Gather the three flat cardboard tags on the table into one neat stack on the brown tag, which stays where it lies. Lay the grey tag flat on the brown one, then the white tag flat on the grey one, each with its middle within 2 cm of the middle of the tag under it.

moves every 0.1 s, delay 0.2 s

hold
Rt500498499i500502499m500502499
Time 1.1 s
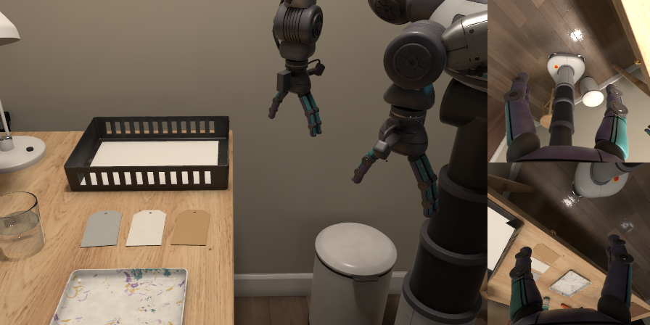C530 R522588443500600500572500431083t500450596i508549597m492549597e529490447 L547580374500600500428500569083t500550596i508451597m492451597e595517354

Rt500491495i500509495m500509495
Rt500483489i500517489m500517489
Rt500480485i500521485m500521485
Rt500485487i500517487m500517487
hold
Rt500496496
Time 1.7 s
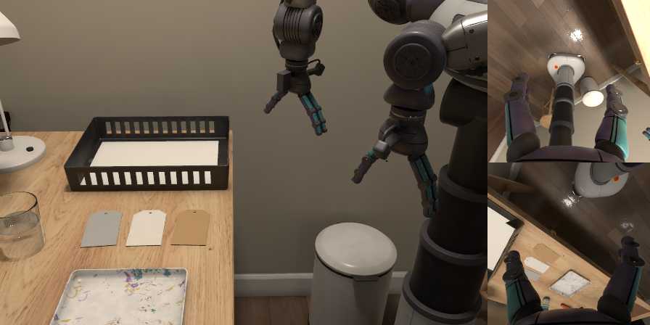C530 R522588443500600500572500431083t500435587i508563588m492563588e529490447 L547580374500600500428500569083t500550596i508451597m492451597e595517354

hold
hold
R492499498500496500500t500500501i500500499m500500499
R479497495500490499500
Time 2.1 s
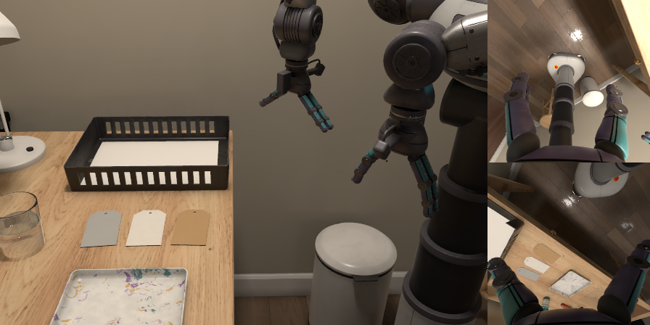C530 R522588443500600500572500431083t500427579i508572581m492572581e529490447 L547580374500600500428500569083t500550596i508451597m492451597e595517354

R463495492499483499500
R448494489499477499500
R440493487500473499500
R438492486500472499500
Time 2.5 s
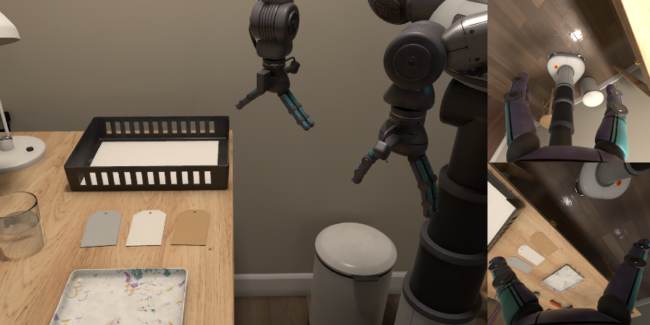C530 R510586440501600499584498447083t500428580i508570583m492570583e525492456 L547580374500600500428500569083t500550596i508451597m492451597e595517354

R439492486500473498500
R442492487499474498500
R453494490499479499500
R469496494499486500500
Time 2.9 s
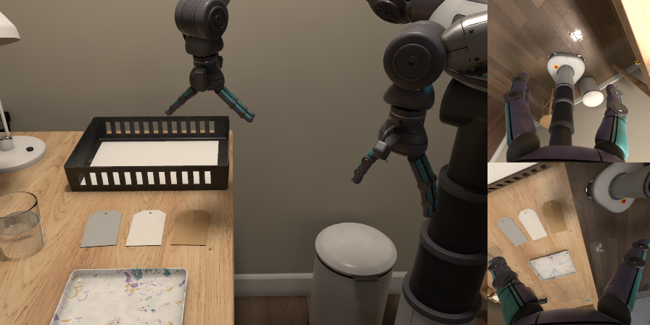C530 R483583434505600500599495486083t500428580i508570583m492570583e514506465 L547580374500600500428500569083t500550596i508451597m492451597e595517354

R484497497500492501500
R494498499500497501500
hold
hold
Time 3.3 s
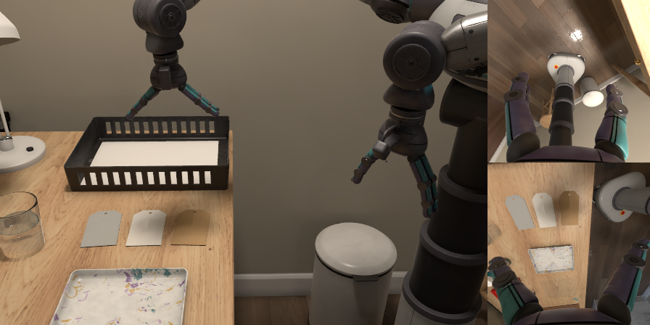C530 R471582431505600500600495505083t500428580i508570583m492570583e510515461 L547580374500600500428500569083t500550596i508451597m492451597e595517354

hold
R500501500 L501501500
R500505500e500505499 L500505500e500505500
R500510500e500510499 L500510500e500511500
R500515500e500516499 L500515500e500516500
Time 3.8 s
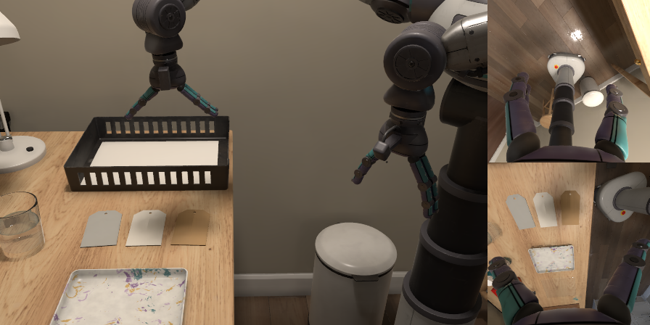C530 R471582431505600500600495504083t500428580i508570583m492570583e510515460 L547580374500600500428500569083t500550596i508451597m492451597e595518354

R500520500e500520500 L500519500e500519500
R501524500e499522499 L501524500e499522500
R501524500e499522499 L501525500e499523500
R500521500e500521500 L500521500e500521500
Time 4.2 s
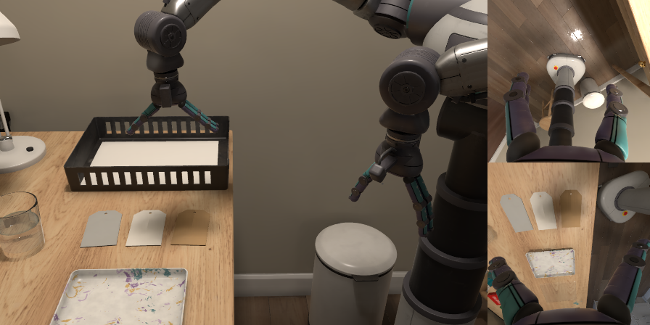C530 R471590431505600500600495504083t500428580i508570583m492570583e510522460 L546588374500600500428500569083t500550596i508451597m492451597e595524354

R500519500e500520500 L500519500e500520500
R500519500e500520500 L500519500e500520500
R500520500e500520500 L500520500e500520500
R500519500e500519500 L500519500e500519500
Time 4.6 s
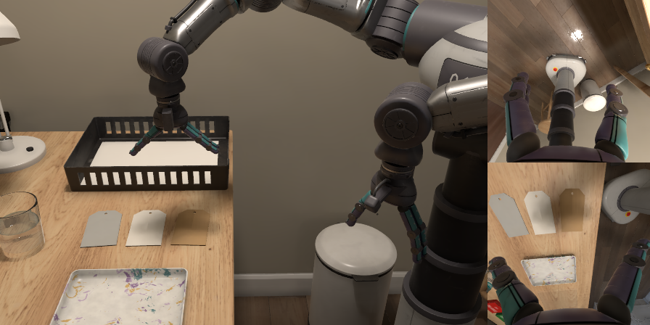C530 R471600431505600500600495504083t500428580i508570583m492570583e510531460 L547598374500600500428500569083t500550596i508451597m492451597e594534354

R501518500e500518500 L501518501e500518500
R501518501e500518500 L501518501e500518500
R500519501e500519500 L500519500e500519500
R500518500e500520500 L500518500e500519500
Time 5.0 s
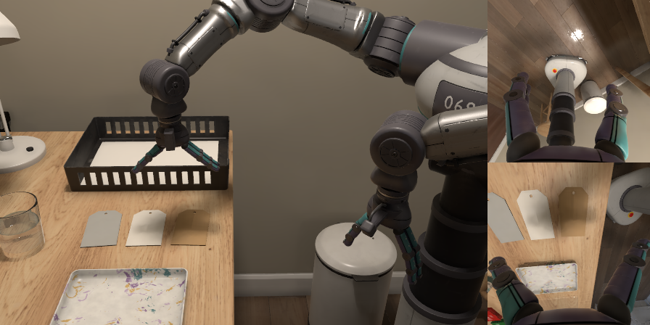C530 R471609431505600500600495504083t500428580i508570583m492570583e510540460 L547607374500600500428500569083t500550596i508451597m492451597e594543354

R500519500e500520500 L500519500e500520500
R500519500e500520500 L500519500e500520500
R500519500e500520500 L500519500e500520500
R501520500e500520500 L501520500e500520500
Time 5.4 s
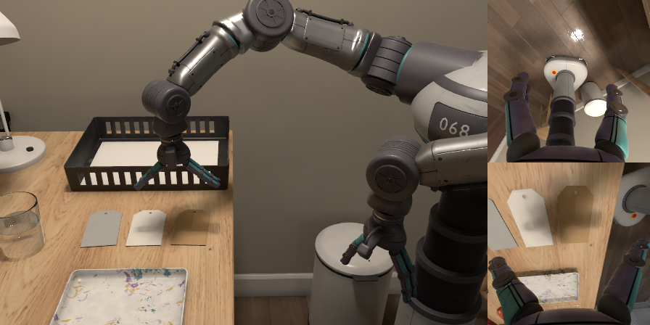C530 R471617431505600500600495504083t500428580i508570583m492570583e510549460 L547615374500600500428500569083t500550596i508451597m492451597e594551354

R501520500e500520500 L501520500e500520500
R500519500e500520500 L500519500e500520500
R500519500e500520500 L500519500e500520500
R500518500e500520500 L500518500e500519500
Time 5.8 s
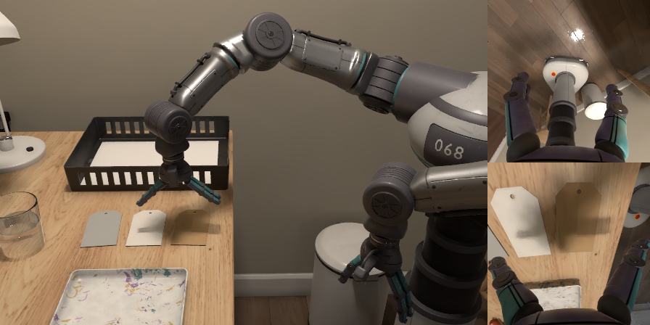C530 R471626431505600500600495504083t500428580i508570583m492570583e510557460 L547624374500600500428500569083t500550596i508451597m492451597e594560354

R500514500e501518501 L500515500e501517500
R500509500e501512501 L500509500e501512500
L501504500
hold
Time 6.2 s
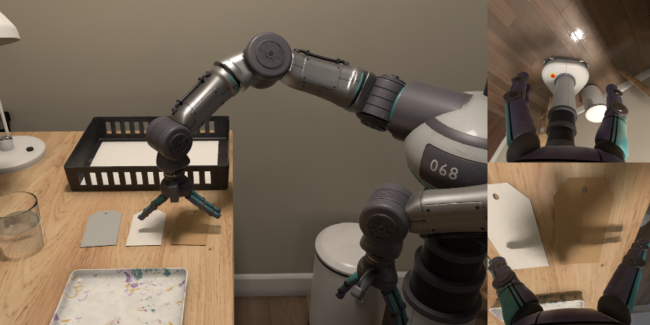C530 R471634431505600500600495504083t500428580i508570583m492570583e510566460 L547632374500600500428500569083t500550596i508451597m492451597e595569354

hold
hold
hold
R499507496500500499500
R497513492500499498500
